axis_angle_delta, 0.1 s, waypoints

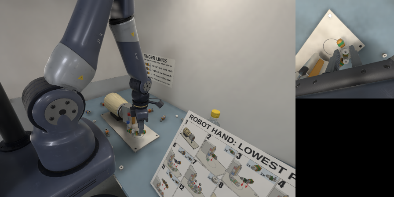R 350 18 87, 1 0 -100, -50 -87 0, 27. Base. Camera 37 -369 500, 60 66 -46, 75 -66 3

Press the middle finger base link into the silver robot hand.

position: 4.0 1.7 1.4; rotation: 0.00 0.00 -1.00 18.6
base: 0.1 0.0 0.0
